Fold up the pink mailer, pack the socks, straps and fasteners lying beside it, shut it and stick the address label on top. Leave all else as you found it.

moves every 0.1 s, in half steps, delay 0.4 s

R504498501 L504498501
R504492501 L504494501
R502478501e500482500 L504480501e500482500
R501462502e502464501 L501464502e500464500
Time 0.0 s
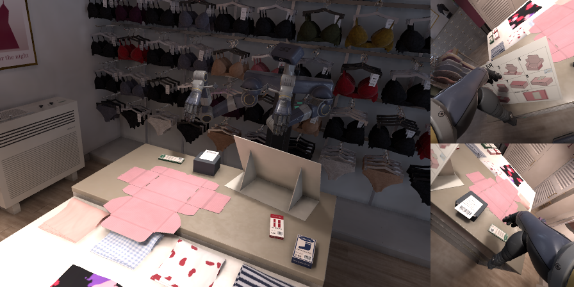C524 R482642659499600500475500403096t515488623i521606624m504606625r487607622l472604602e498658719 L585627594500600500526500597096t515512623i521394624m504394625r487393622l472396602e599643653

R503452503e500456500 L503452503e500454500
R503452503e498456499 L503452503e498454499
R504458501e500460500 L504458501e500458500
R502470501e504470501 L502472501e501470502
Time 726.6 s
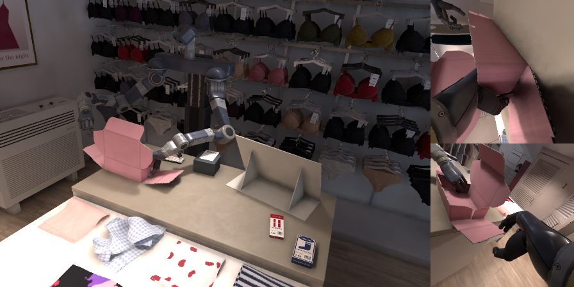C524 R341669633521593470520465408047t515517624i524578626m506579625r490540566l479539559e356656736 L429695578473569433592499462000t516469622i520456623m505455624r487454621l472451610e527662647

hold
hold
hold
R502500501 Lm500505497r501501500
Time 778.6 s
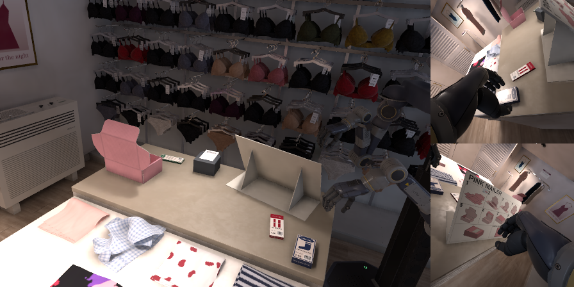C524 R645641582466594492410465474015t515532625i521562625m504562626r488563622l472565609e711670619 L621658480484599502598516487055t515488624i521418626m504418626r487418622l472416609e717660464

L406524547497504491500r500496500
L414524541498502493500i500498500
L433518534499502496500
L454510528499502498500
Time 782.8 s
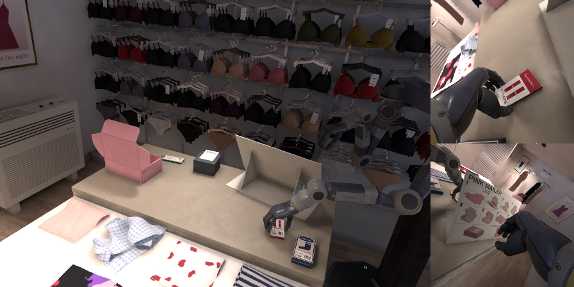C524 R645641582466594492410465474015t515532625i521562625m504562626r488563622l472565609e711670619 L579696496500600501598500480053t515488625i521421626m504421626r487422622l473418611e681644475

Lm500503499
L502494501i500508499m500505499r500502499
L502474501
L504448501
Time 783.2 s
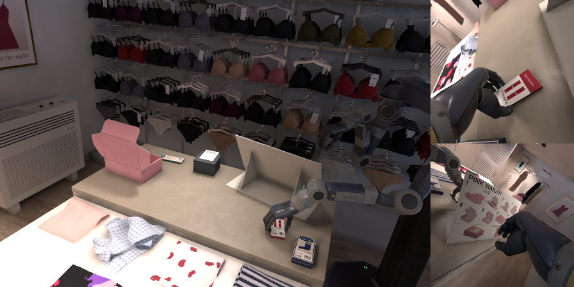C524 R645641582466594492410465474015t515532625i521562625m504562626r488563622l472565609e711670619 L579696496500600501598500480052t516488625i521422626m504422626r487424622l472410609e681644475

L504424499
L509412498499500502500
L526412489499500504500e509490469
L550422480501498504500e529506459
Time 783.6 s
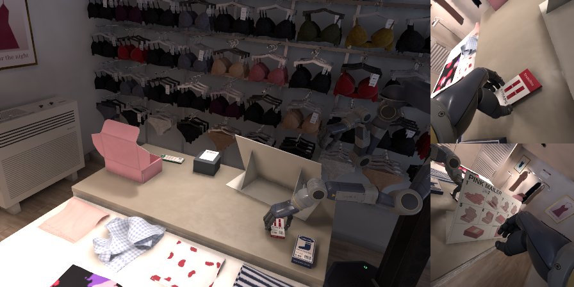C524 R645641582466594492410466474015t515532625i521562625m504562626r488563622l472565609e711670619 L579694496500600501598500480050t516487624i521422625m504422625r487424622l472410609e681643474

L577442467502498507500e556530459
L596460458502498509500e578546463
L602466454502496509500
L601466456503496509500
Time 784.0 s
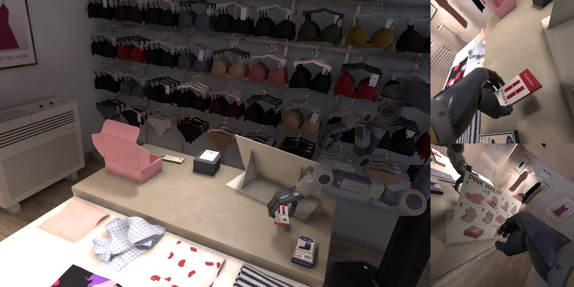C524 R645641582467594492410465474015t515532625i521562625m504562626r488563622l472565609e711670619 L582677495498600500598502480050t516487624i521422625m504422625r487424621l472410609e682641470

L603466458503498509500
L607466466502498509500
L606462495501496511500t498486498
L600458528501496511500e562536531
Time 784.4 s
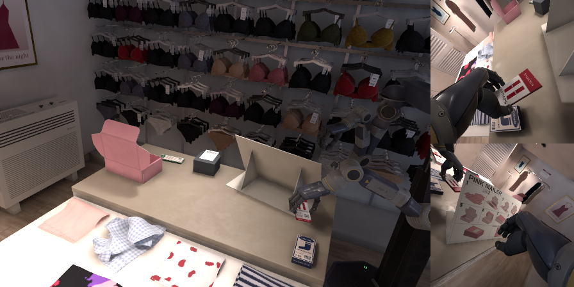C524 R645641582466594492410465474015t515532625i521562625m504562626r488563622l472565609e711670619 L600666486491600501598509483050t516487624i521422625m504422625r487424621l472410609e698650462

L584462559501496511500e543528536
L570466580502496509500e526524539
L561466594503498509500t501486499r501501500e511520539
L560466598502498509500e500514534
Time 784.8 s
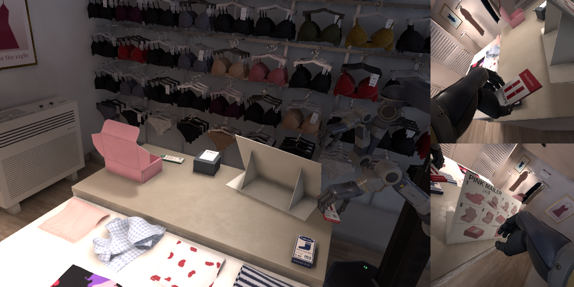C524 R645641582467594492410466474015t515532625i521562625m504562626r488563622l472565609e711670619 L622658480482598502597518486050t515487624i521422625m504422625r487424621l472410609e716660464

L558466591502498509500e491508524
L553466579502498509500
L544474561502498507500
L532480545503498505500
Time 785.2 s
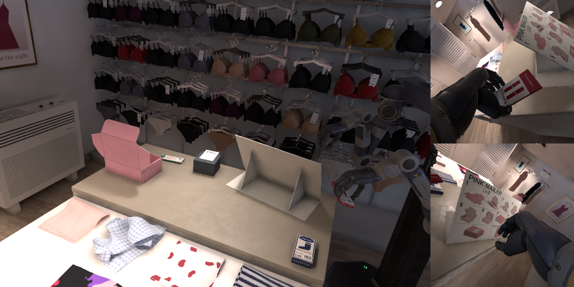C524 R645641582466594492410465474015t515532625i521562625m504562626r488563622l472565609e711670619 L638650496473596502596527489050t514487624i521422625m504422626r487424621l472410609e724666473

L518490524
hold
L502500501
hold
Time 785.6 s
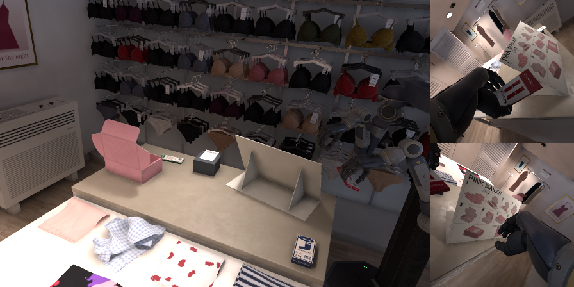C524 R645641582466594492410465474015t515532625i521562625m504562626r488563622l472565609e711670619 L649643513467594502594534491050t515487625i521422625m504422626r488424621l472410609e721667478

B500500501
B499500508
B497500522
Lt502486498r499501500 B494500537
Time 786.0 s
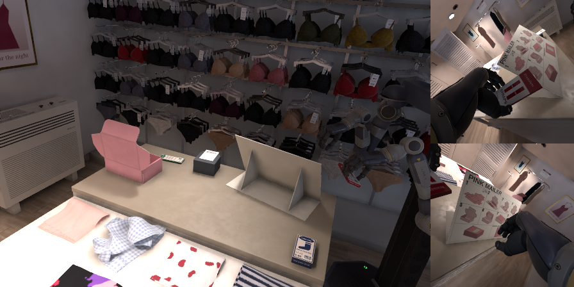C524 R645641582466594492410465474015t515532625i521562625m504562626r488563622l472565609e711670619 L650642516466594503594534492050t515487625i521422625m504422626r488424621l472410609e719667478

B492500550
B491499560
L504498499 B490499567
B490500570
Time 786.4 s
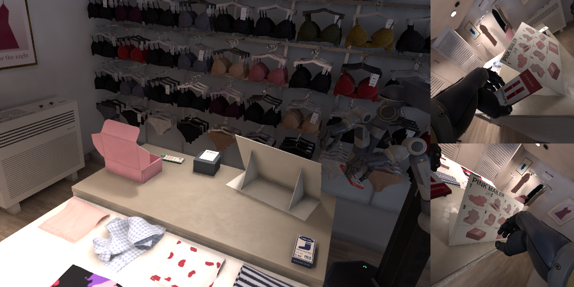C524 R644642577467594490411466470015t515532625i521562625m504562626r488563622l472565609e710670618 L653642512466594501594534496050t515487625i521422625m504422626r488424621l472410609e721667477

B490500569
B490499564
B491499556
B494500544
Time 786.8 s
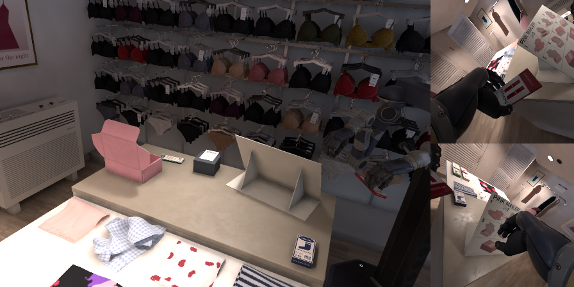C524 R646641558469594484418465454015t515532625i521562625m504562626r488563622l472565609e703670611 L667642496466594495593534514050t516487624i521422625m504422625r487424621l472410609e739667475

B496500530
B498500515
B500500509
B503500517
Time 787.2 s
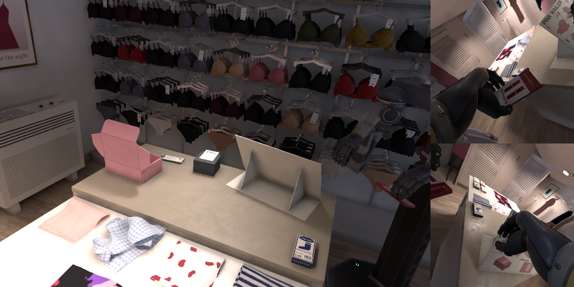C524 R652641540473594479428465440015t515532625i521562625m504562626r488563622l472565609e698670602 L684642483467594489589534531050t516487624i521422625m504422625r487424621l472410609e760667475

Lt499487498i499508499 B506500533
B508500548
B509499559
B510499566
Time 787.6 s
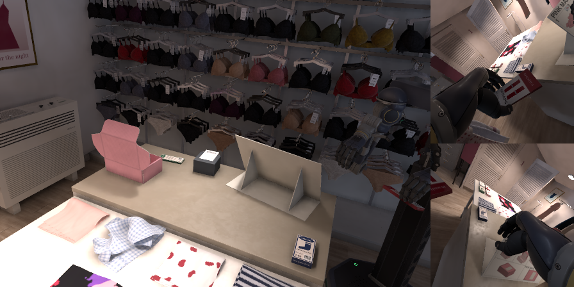C524 R653642535474594477431466436015t515532625i521562625m504562626r488563622l472565609e696670598 L688642479468594487587534535050t516487624i521422625m504422625r487424621l472410609e766667476

B511500569
B511500568
B510499563
B508499554
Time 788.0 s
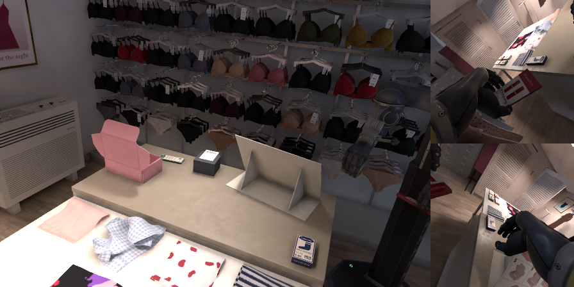C524 R655642517478594474442466426015t515532625i521562625m504562626r488563622l472565609e689670588 L698642467471594483581534548050t515487624i520422625m504422625r487424621l472410609e774667476

B506500541
B504500527
hold
hold
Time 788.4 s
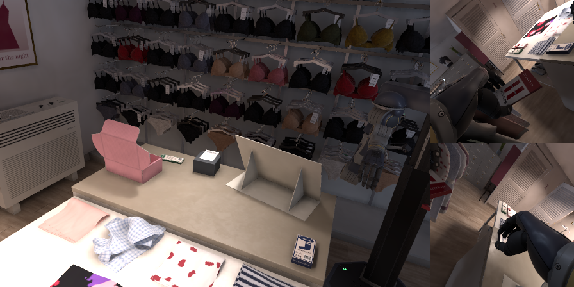C524 R661642495483594470458466416015t515532625i521562625m504562626r488563622l472565609e680670571 L713642455475594477569534563050t515487624i520422625m504422625r487424621l472410609e787667479

hold
hold
hold
hold
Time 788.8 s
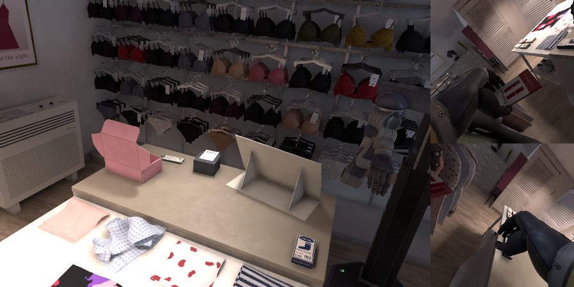C524 R665641488485594469463466414015t515532625i521562625m504562626r488563622l472565609e678670563 L719642452476594475565534568050t515487624i520422625m504422625r487424621l472410609e792667481

R478506489501516496500t500492500i500507500m500507500r500507500l500507500
R452512479502532492500t500496500i500503500m500503500r500503500l500503500
R435522472503544490500t500490500i500510500m500510500r500509500l500510500
R424530469505552489500t500498500i500502500m500502500r500502500l501502500
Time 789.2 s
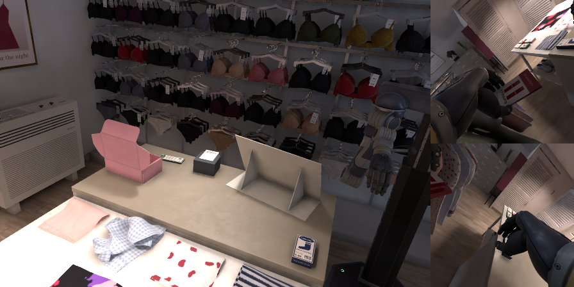C524 R665641489485594469463465414015t515532625i521562625m504562626r488563622l472565609e678670563 L719642452476594475565534568050t515487624i520422625m504422625r487424621l472410609e792667481

R419530465506556487500t500491500i500509500m500510500r500510500l501509500
R417526464504558487500t500498500i500502500m500502500r500502500l500502500
R418528467503558489500t501490500i500510500m500509500r500510500l500509500
R419530469505558489500t501498500i500502500m500501500r500501500l500502500
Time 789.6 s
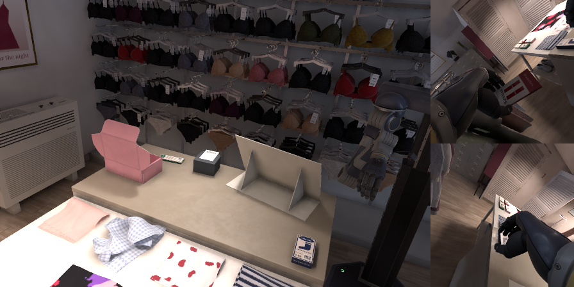C524 R654646484484596475440471425031t515524625i521570625m504570626r488570622l472572610e673669560 L719642452476594475565534568050t515487624i520422625m504422625r487424621l472410609e792667481

R419532471505558489500t500491500i500509500m500509500r500509499l500509499e461466450
R416534474504556487500t500485500i500515500m500515500r500514500l501511499
R417536479504556487500t500477500i500522500m500522500r500521500l500517496
R420538480503556489500t500478498i500517499m500522499r500519500l500515494
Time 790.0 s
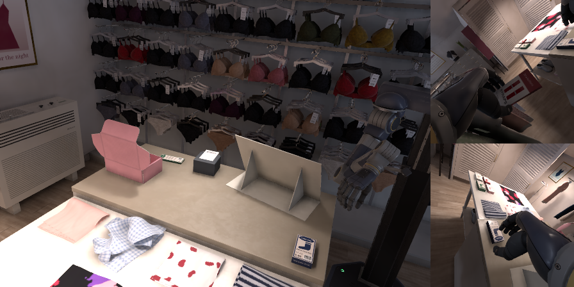C524 R636652476485598486412481457045t515517625i521577626m504577626r488578622l472580610e664664550 L719642452476594475565534568050t515487624i520422625m504422625r487424621l472410609e792667481

R419538477505556489500t500486498i500509499
R417534477505554489500i500506499r500508499
R429530480503546490500l499506497
R447524488502536492500i500503499l499506497
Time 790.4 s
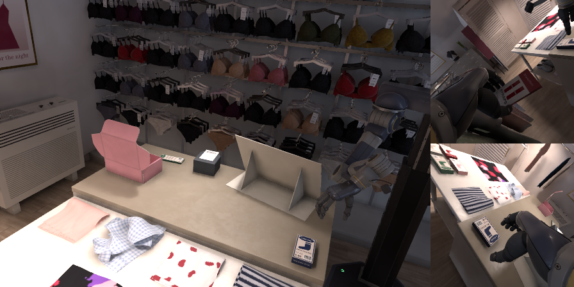C524 R620659471491599495401490493076t515502625i521593626m504592626r488592622l473593608e657656539 L719642452476594475565534568050t515487624i520422625m504422625r487424621l472410609e792667481

R472512496501520496500
R494502500 Lt501486499r501501500
hold
hold
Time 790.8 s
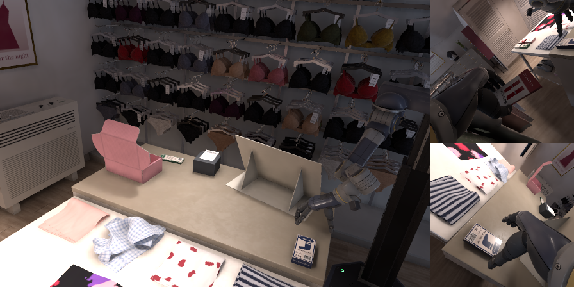C524 R602668465500600501407499535096t515488623i521605624m504606625r488606621l473601604e652645526 L719642452476594475565534568050t515487624i520422625m504422625r487424621l472410609e792667481

hold
hold
R499522502i500503499
R501544502
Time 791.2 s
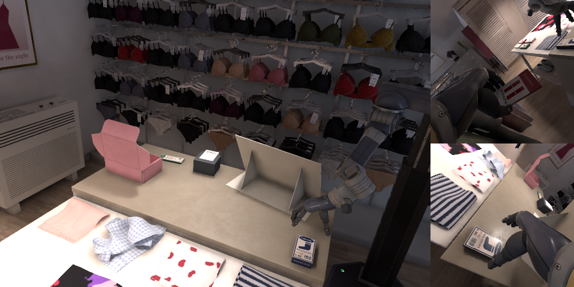C524 R600669464501600502409500541096t515488623i521603625m504606625r488607621l472604602e652642523 L719642452476594475565534568050t515487624i520422625m504422625r488424621l472410609e792667481

R502558501
R502564501
R502560501
R502550501
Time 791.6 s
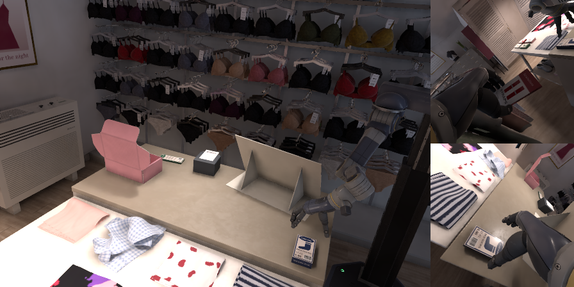C524 R600672464501600502409500541096t515488623i521604625m504606625r488607621l472604602e652642523 L719642452476594475565534568050t515487624i520422625m504422625r488424621l472410609e792667481

R500538500
R501534502
R503534505
R503530505
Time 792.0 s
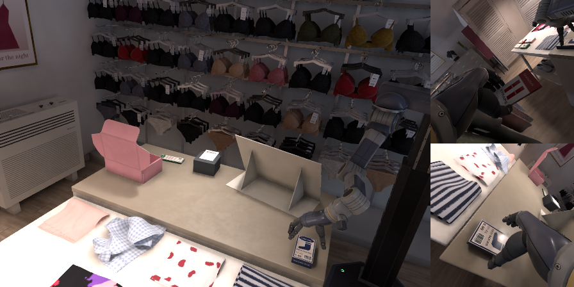C524 R600686464501600502409500540096t515488623i521605624m504606625r488607621l472604602e655646524 L719642452476594475565534568050t515487624i520422625m504422625r488424621l472410609e792667481

R501516502
hold
hold
Rt500504501i500496501m500495500r500495500l500497502
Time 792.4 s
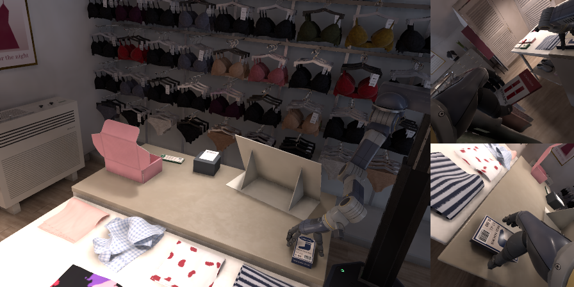C524 R600694464501600502409500541096t515488623i521605624m504606625r488607621l472604602e656647525 L719642452476594475565534568050t515487624i520422625m504422625r488424621l472410609e792667481

Ri500495501r500494500
Rt500508501i500496500m500495500r500494500l500497502
Rt500507500i500500499m500495500r500494500l500496502
Rt500506500m500495500r500494500l500496502
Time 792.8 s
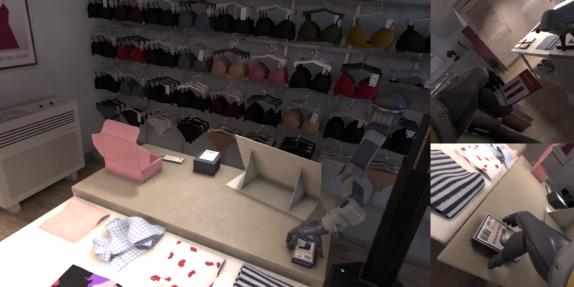C524 R600695464501600502409500540096t515488623i521605624m504606625r488606621l472604602e656648525 L719642452476594475565534568050t515487624i520422625m504422625r488424621l472410609e792667481

Rt500505500m500495500r500494500l500496502
Rt500506500i500504498m500495500r500494500l500495502
Rt500506500i500504498m500495500r500494500
Rt500506500i500509498m500495500r500494500l500496501
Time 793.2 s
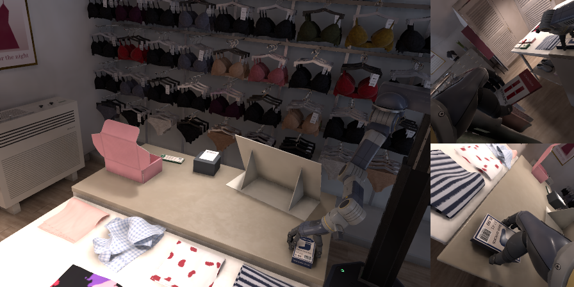C524 R600695464501600502409500540087t515496624i521596627m504600625r488599621l472599605e656648525 L719642452476594475565534568050t515487624i520422625m504422625r488424621l472410609e792667481

Rt500505500m500495500r500494500l500493501
Rt500505500m500495500r500495500l500492501
Rt499500500m500495500r500500501l500493501
Rt499500500m500495500r500501500l500499500
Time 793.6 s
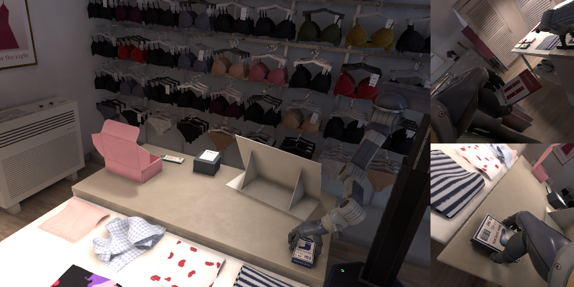C524 R600695464501600502409500541075t515504624i521595627m504592625r488590621l472592608e656648525 L719642452476594475565534568050t515487624i520422625m504422625r488424621l472410609e792667481

Rt499505500i500501500m501500500r500504500l500508499
Rt500512500i500497501
Rt501517500i500495502m500498500
Rt501513500m500495500r500499500
